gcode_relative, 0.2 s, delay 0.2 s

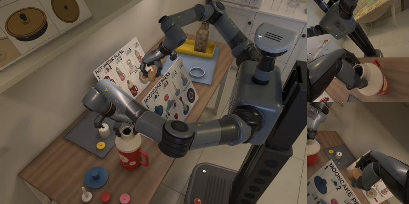R 510 -3 345, -1 0 -100, 98 20 -1, 31, tips 17 21 123, 26 69 124, 6 68 124, -14 43 56. L 523 272 237, -1 0 -100, 86 51 -1, 50, tips 23 -12 124, 26 -79 124, 6 -77 123, -13 -42 57. Base. Camera 212 836 1055, 23 -67 -71, -95 -33 0

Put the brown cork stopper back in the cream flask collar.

T1 G91 G1 X3.3 Y43.9 Z-1.8 A0.0 B0.1 C4.0 S16.1
T1 M100 (thumb) 0.1 -1.5 0.9
T2 G91 G1 X-7.9 Y15.8 Z30.4 A0.0 B0.1 C3.4 S72.4
T2 M100 (thumb) -1.1 -0.7 -0.2
T2 M100 (middle) 0.0 1.6 0.2
T2 M100 (ring) 0.1 -0.2 3.1
